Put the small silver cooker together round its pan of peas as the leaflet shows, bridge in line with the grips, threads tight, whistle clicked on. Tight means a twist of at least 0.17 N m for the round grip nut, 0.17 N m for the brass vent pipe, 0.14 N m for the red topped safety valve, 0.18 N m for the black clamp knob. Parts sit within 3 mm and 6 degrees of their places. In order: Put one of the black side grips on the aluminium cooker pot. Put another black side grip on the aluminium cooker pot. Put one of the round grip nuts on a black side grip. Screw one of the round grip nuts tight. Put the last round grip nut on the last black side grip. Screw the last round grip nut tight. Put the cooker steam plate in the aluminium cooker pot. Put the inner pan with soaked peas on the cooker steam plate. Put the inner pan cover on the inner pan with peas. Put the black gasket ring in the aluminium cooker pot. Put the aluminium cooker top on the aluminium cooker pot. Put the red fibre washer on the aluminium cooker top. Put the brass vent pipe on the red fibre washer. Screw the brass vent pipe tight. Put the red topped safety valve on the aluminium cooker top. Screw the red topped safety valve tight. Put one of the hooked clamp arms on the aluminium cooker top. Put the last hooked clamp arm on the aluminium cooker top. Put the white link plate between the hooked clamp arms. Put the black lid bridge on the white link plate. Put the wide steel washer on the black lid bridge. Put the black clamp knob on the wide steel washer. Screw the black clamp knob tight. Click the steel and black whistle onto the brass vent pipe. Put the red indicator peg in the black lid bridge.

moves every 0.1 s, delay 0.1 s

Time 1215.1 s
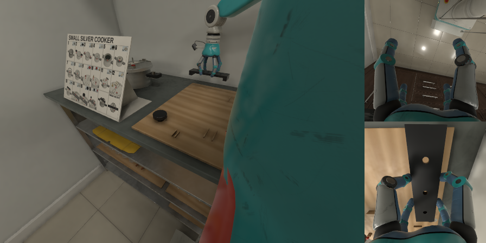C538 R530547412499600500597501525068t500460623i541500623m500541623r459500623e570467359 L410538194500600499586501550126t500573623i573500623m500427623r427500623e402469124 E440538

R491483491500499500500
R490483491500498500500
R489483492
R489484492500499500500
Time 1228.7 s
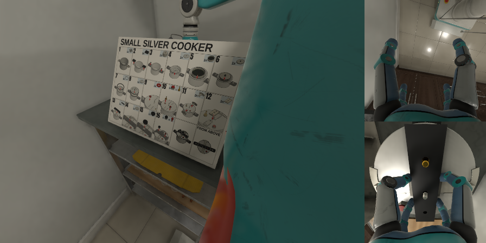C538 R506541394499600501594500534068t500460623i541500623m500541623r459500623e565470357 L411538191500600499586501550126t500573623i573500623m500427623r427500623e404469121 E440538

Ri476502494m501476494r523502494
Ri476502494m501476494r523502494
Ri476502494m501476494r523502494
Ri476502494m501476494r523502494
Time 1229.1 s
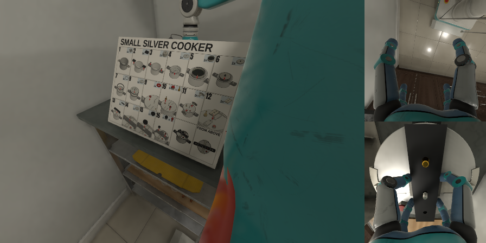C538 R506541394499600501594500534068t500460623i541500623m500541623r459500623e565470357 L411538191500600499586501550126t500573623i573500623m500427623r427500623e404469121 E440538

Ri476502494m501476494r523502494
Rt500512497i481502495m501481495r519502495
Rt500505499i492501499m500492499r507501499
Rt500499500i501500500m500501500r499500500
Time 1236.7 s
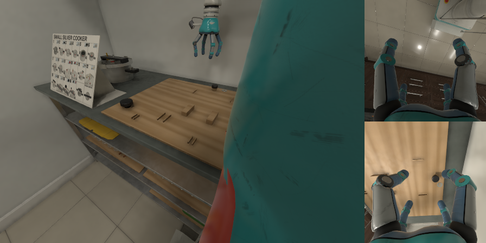C538 R530526411499600500598501517087t500450623i550500623m500550623r450500623e575458357 L416537194499600499586501551126t500573623i573500623m500427623r427500623e408468124 E440538

L500499500 B472500502
B479500502
B486500502
B493500502
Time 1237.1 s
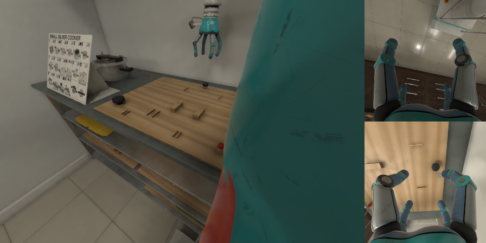C537 R531524410499600500599501516087t500450623i550500623m500550623r450500623e576456356 L414535195499600499587501549126t500573623i573500623m500427623r427500623e404466125 E440538

hold
hold
hold
hold
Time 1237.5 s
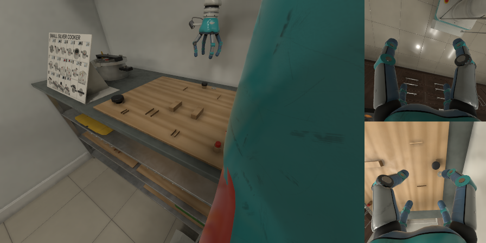C538 R529523409499600500599501517087t500450623i550500623m500550623r450500623e575455355 L414534192500600499586501550126t500573623i573500623m500427623r427500623e407465122 E440538

hold
hold
hold
Rt500496501i507500500m500504501r492500501
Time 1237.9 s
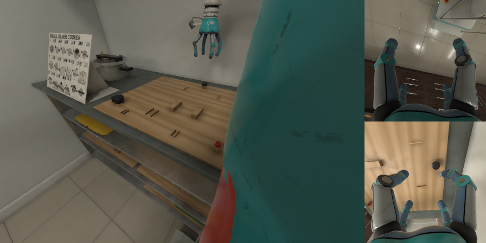C538 R529523409499600500599501517087t500450623i550500623m500550623r450500623e575455355 L414534192500600499586501550126t500573623i573500623m500427623r427500623e406465122 E440538

Rt500488502i522500498m500511501r476500498
Rt500482501i531500495m500518500r467500493
Rt500485500i537500487m500518499r466500488
Rt500489499i524500489m500513499r476500488
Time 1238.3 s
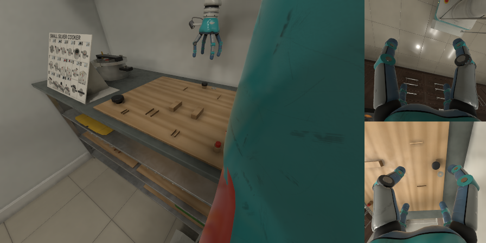C538 R529523409499600500599501517108t500439625i568500623m500560625r430500622e575455355 L414534192500600499586501550126t500573623i573500623m500427623r427500623e406465122 E440538

Rt500494499i514500491r485500490
Ri508500494r492500494
hold
R501499500500499500500t500505500m500495500
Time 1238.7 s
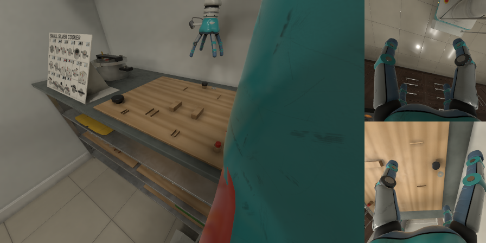C538 R529523409499600500599501517126t500427624i593500611m500573623r406500610e575455355 L414534192500600499586501550126t500573623i573500623m500427623r427500623e406465122 E440538

R502500501500496500500t500512500m500488500
R504502502500492500500
R505504502500487500500t500510499m500490499
R506505503500483500500t500507499m500490499
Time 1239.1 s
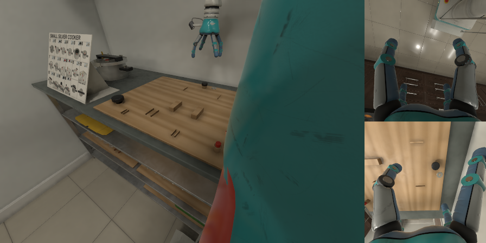C538 R530524409499600500597501526110t500438624i596500608m500562624r404500608e575456355 L414534192500600499586501550126t500573623i573500623m500427623r427500623e406465122 E440538

R506505503500482500500t500506500m500489500
R506505503500482500500t500505500m500488500
R507505503500482500500t500506500m500488499
R507506503500482500500t500507500m500488497
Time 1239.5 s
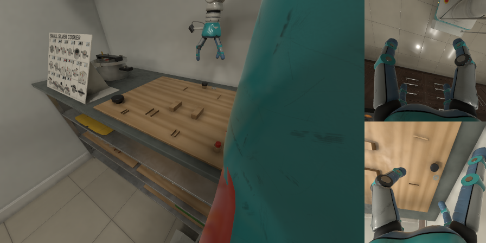C538 R532527411499600500588501548093t500445623i596500608m500551623r404500608e575457355 L414534192500600499586501550126t500573623i573500623m500427623r427500623e406465122 E440538

R507506503500482500500t500508500m500488493
R507507503500482500500t500508500m500486489
R506507503500482500500t500508498m500488491
R506507503500483500500t500508495m500495495
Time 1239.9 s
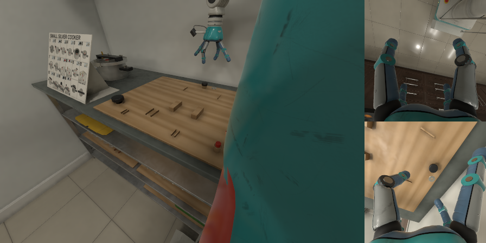C538 R535531412499600500572501570068t500454623i596500608m500535617r404500608e575458355 L414534192500600499586501550126t500573623i573500623m500427623r427500623e406465122 E440538

R507506504501482500500t500510492m500497498
R507506503500482501500t500512490m500497499
R506507503500482500500t500511493m500498499
R506507503500482500500t500504500i499500501m500494497r501500501
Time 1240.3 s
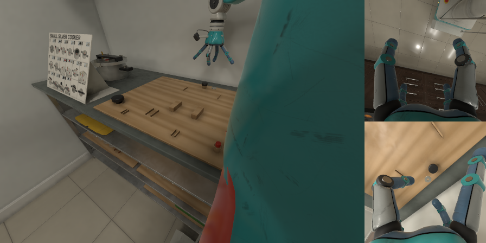C538 R537534414499600499550501587049t500466616i596500608m500529612r404500608e575460355 L414534192500600499586501550126t500573623i573500623m500427623r427500623e406465122 E440538

R505507503500482500500t500495503i499500500m500499500r500500499
R505507503500483500500t500498499r500500499
R505508503500482500500t500502496i501500499r499500499
R505508502500482500500t500505496
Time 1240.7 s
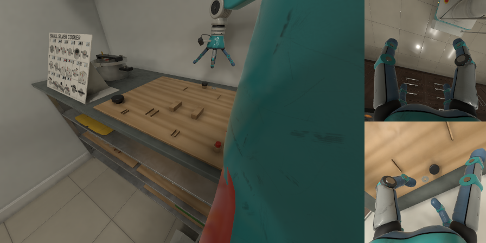C538 R540538415499600499525501597045t500468615i594500610m500526611r405500609e575463356 L414534192500600499586501550126t500573623i573500623m500427623r427500623e406465122 E440538

R505508502500482500500t500501499i503500497m500498499
R504507503501482500500t500503499i501500499m500492497r502500502
R504508503501482500500t500502500i503500497m500501500r501500501
R504508502500482500500i502500498
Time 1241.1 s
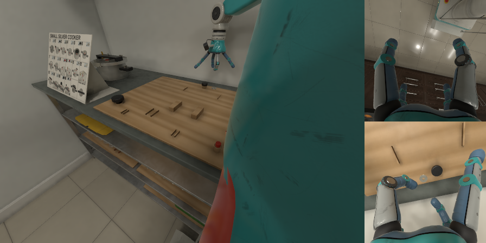C538 R541542417499600499498501600040t500472611i594500611m500524610r403500608e575466356 L414534192500600499586501550126t500573623i573500623m500427623r427500623e406465122 E440538

R504508502500482500500
R504508502500482500500
R505510502500482500500
R505512503500483500500i502500498
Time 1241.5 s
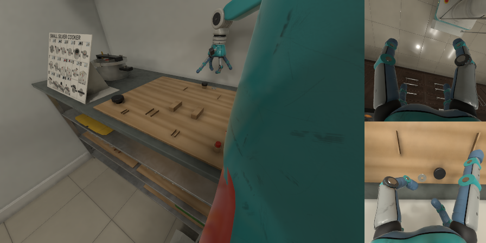C538 R543546418500600499471501596040t500474611i593500611m500526611r404500609e575469356 L414534192500600499586501550126t500573623i573500623m500427623r427500623e406465122 E440538

R506520503500484500500
R506526502500486500500
R505525501500492500500i502500498
R503518501i504500496
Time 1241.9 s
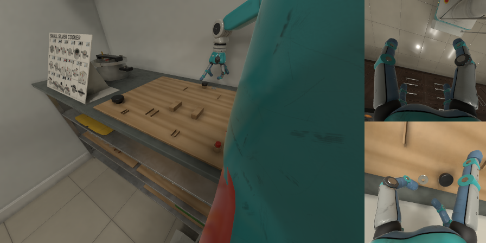C538 R545555419500600499448501586040t500474611i592500612m500527611r404500609e573476357 L414534192500600499586501550126t500573623i573500623m500427623r427500623e406465122 E440538

R502508501
R501501500
hold
hold
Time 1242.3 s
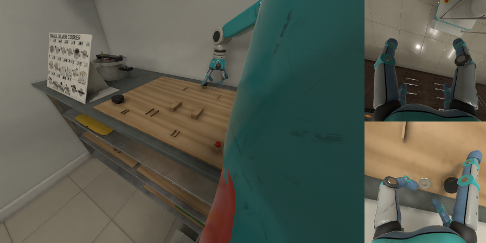C538 R546561419500600499447501585040t500474611i592500612m500527611r404500609e572480357 L414534192500600499586501550126t500573623i573500623m500427623r427500623e406465122 E440538

hold
hold
R501501499
R501503499
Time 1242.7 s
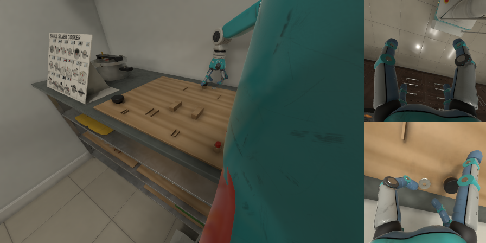C538 R546561419500600499447501585040t500474611i592500612m500527611r404500609e572480357 L414534192500600499586501550126t500573623i573500623m500427623r427500623e406465122 E440538

R501505500
R501505500
R502504500
R502504500
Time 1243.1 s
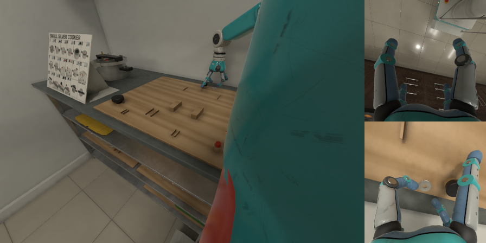C538 R546563419500600499447501585040t500474611i592500612m500527611r404500609e571481357 L414534192500600499586501550126t500573623i573500623m500427623r427500623e406465122 E440538

R501504500
R500504500
R500504500
R500504500
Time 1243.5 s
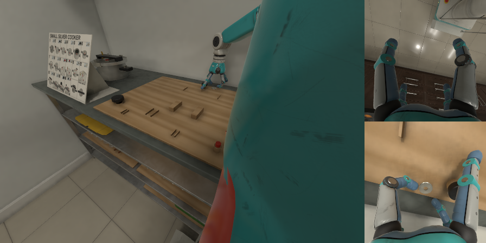C538 R546566419500600499447501585040t500474611i592500612m500527611r404500609e571483357 L414534192500600499586501550126t500573623i573500623m500427623r427500623e406465122 E440538

R500504500
R500503500
R500501500
hold
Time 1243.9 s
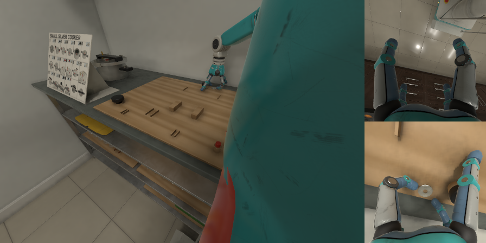C538 R546568419500600499447501585040t500474611i592500612m500527611r404500609e570485357 L414534192500600499586501550126t500573623i573500623m500427623r427500623e406465122 E440538

hold
hold
hold
hold
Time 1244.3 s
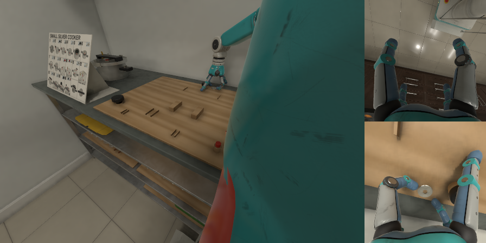C538 R546568419500600499447501585040t500474611i592500612m500527611r404500609e570485357 L414534192500600499586501550126t500573623i573500623m500427623r427500623e406465122 E440538

hold
R501499499
R502500500
R501500500
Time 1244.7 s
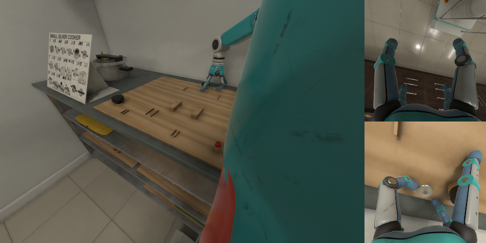C538 R546568419500600499447501585040t500474611i592500612m500527611r404500609e570485357 L414534192500600499586501550126t500573623i573500623m500427623r427500623e406465122 E440538

hold
hold
hold
R501499500
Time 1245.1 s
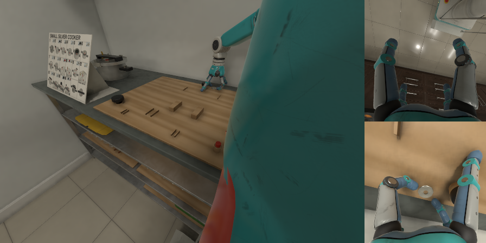C538 R546569419500600499447501585040t500474611i592500612m500527611r404500609e569486357 L414534192500600499586501550126t500573623i573500623m500427623r427500623e406465122 E440538

R501500500
R500500500
R500501500
Ri504500496
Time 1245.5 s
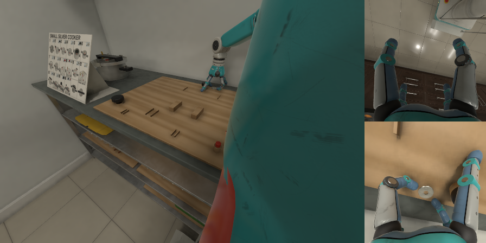C538 R546569419500600499447501585040t500474611i592500612m500527611r404500609e569486357 L414534192500600499586501550126t500573623i573500623m500427623r427500623e406465122 E440538

R500501499i505500496
Rt500499500i505500495
Ri505500495m500500501
Rt500499501
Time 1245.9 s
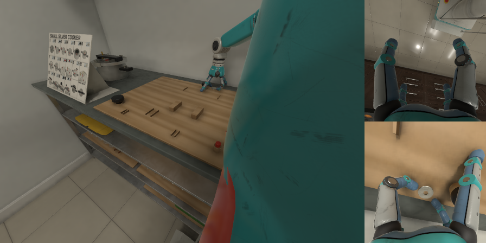C538 R546569419500600499447501585040t500474611i594500610m500527610r404500609e569486357 L414534192500600499586501550126t500573623i573500623m500427623r427500623e406465122 E440538

Ri503500497
R501501499
hold
hold
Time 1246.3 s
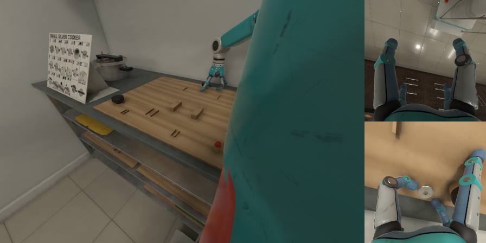C538 R546569419500600499447501585040t500474611i595500610m500526611r404500609e569486357 L414534192500600499586501550126t500573623i573500623m500427623r427500623e406465122 E440538

Rt500505501i502500498m500496501
R501502499
Rm500495500
Rt500503500m500495500
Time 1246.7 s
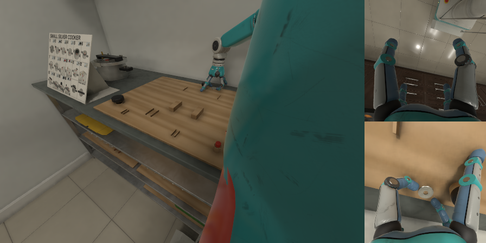C538 R546569419500600499447501585035t500477611i594500610m500524611r404500609e569486357 L414534192500600499586501550126t500573623i573500623m500427623r427500623e406465122 E440538

Rt500503500m500495500
hold
R500502499t500503501m500496501
Rt500503501m500496501
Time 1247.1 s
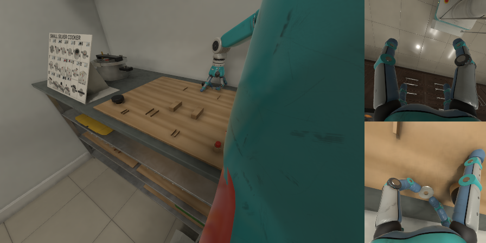C538 R547570419500600499447501585026t500480610i594500610m500519610r404500609e569486357 L414534192500600499586501550126t500573623i573500623m500427623r427500623e406465122 E440538

R500503499t500501501m500501501
Rt500500499i501500499m500498498r501500501
R500503499t500501498i499500501m500496497r505500504
R500502500i497500502m500495498
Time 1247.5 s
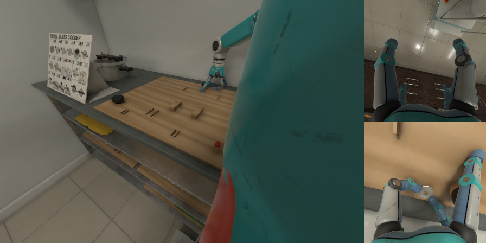C538 R547570419500600499447501585024t500481611i594500611m500518611r404500609e569487357 L414534192500600499586501550126t500573623i573500623m500427623r427500623e406465122 E440538

Rt500502500i496500503m500496499r505500504
R500502499r505500504
Ri495500504r505500504
Ri495500504r506500504
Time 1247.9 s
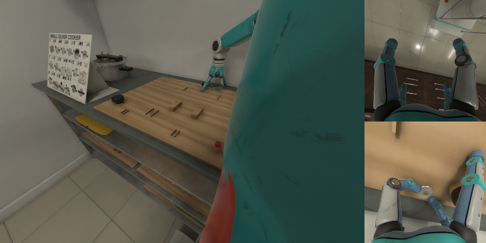C538 R546570419500600499447501585024t500481610i593500611m500518610r410500614e569487357 L414534192500600499586501550126t500573623i573500623m500427623r427500623e406465122 E440538

hold
hold
R501500500i495500504r503500502
R501501499
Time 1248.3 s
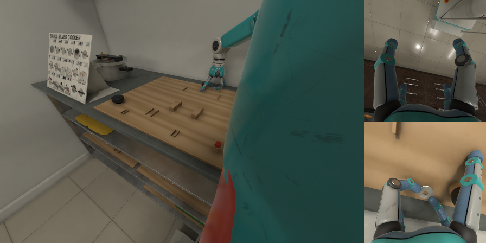C538 R546570419499600499447501585024t500481610i592500612m500518610r415500617e569487357 L414534192500600499586501550126t500573623i573500623m500427623r427500623e406465122 E440538

R501500499
R501498499i497500502
R501496499
R501493500
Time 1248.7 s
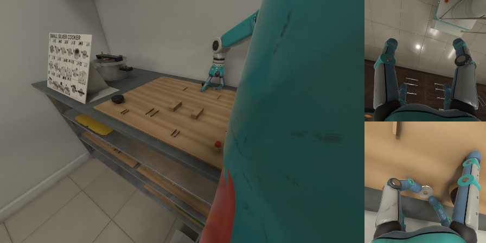C538 R546569419499600499447501585023t500481611i591500613m500517610r417500618e569486357 L414534192500600499586501550126t500573623i573500623m500427623r427500623e406465122 E440538

R501491500t500503498i496500502m500496498
R501491500i496500503
Ri495500503
R500497500
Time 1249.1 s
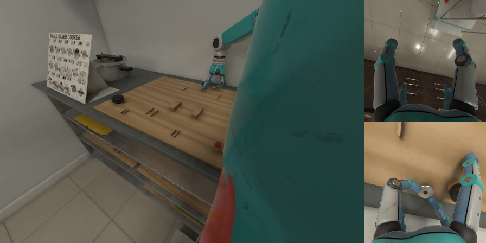C538 R547567419500600499447501585023t500481611i587500616m500517611r417500619e571484357 L414534192500600499586501550126t500573623i573500623m500427623r427500623e406465122 E440538

hold
hold
hold
R500497499
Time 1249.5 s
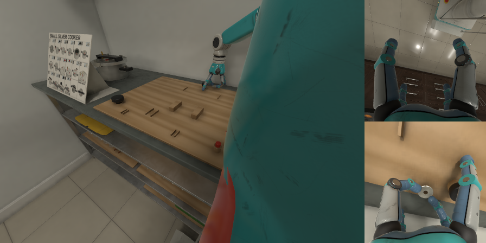C538 R547566419500600499447501585023t500481611i583500618m500517611r417500619e571484357 L414534192500600499586501550126t500573623i573500623m500427623r427500623e406465122 E440538

R500495499
R501494500
R501493500
R500493499
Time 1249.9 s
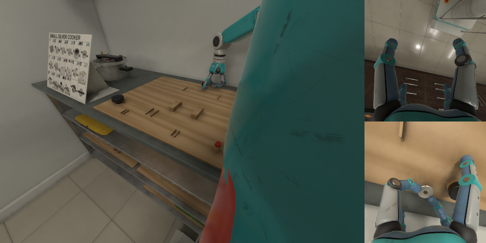C538 R547565419500600499447501585023t500481611i583500618m500517611r417500619e571483357 L414534192500600499586501550126t500573623i573500623m500427623r427500623e406465122 E440538

R500493498
R500492499
R500491500
R500490499
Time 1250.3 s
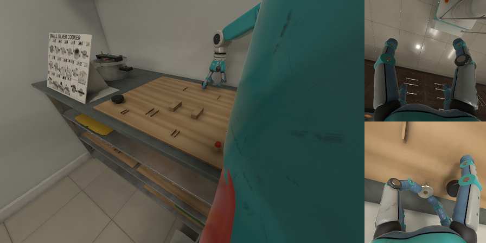C538 R546563419500600499447501585023t500481611i583500618m500517611r417500619e572481357 L414534192500600499586501550126t500573623i573500623m500427623r427500623e406465122 E440538

R500489499
R500488499
R499489499
R499490499
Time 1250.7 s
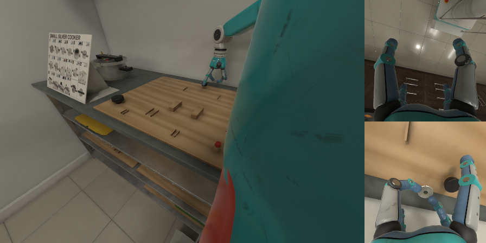C538 R546558418500600499447501585023t500481611i583500618m500517611r417500619e574477356 L414534192500600499586501550126t500573623i573500623m500427623r427500623e406465122 E440538

R498490499
R498490498
R497491496
R497492495
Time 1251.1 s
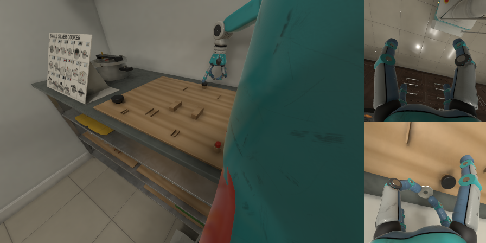C538 R545555418500600499447501585023t500481611i583500618m500517611r417500619e574475356 L414534192500600499586501550126t500573623i573500623m500427623r427500623e406465122 E440538

R496491496
R496491496
R496492495
R496493495
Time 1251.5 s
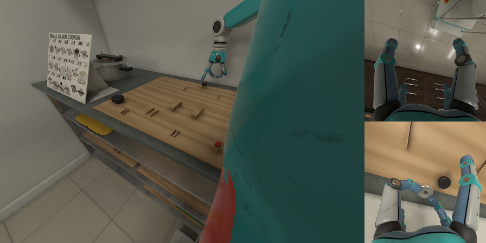C538 R543552416500600499447501585023t500481611i583500618m500517611r417500619e575472356 L414534192500600499586501550126t500573623i573500623m500427623r427500623e406465122 E440538

R496492495500501500500
R495492495
R496492496
R496492496
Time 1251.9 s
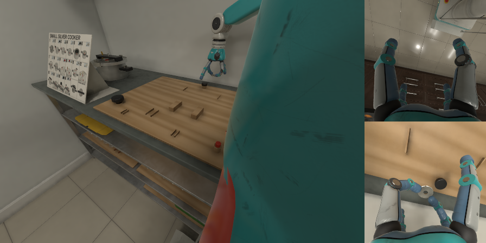C538 R541549414500600499448501585023t500481611i583500618m500517611r417500619e576469356 L414534192500600499586501550126t500573623i573500623m500427623r427500623e406465122 E440538

R497492495
R496492495
R496492495
R496492495
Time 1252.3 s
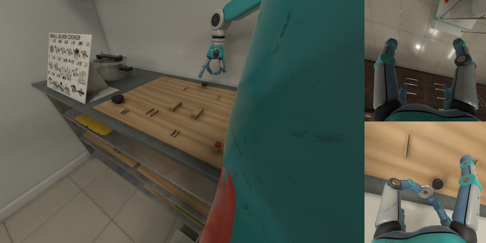C538 R540547412500600499448501585023t500481611i583500618m500517611r417500619e577467355 L414534192500600499586501550126t500573623i573500623m500427623r427500623e406465122 E440538

R496492494500501500500
R496492495
R496491496
R495492496
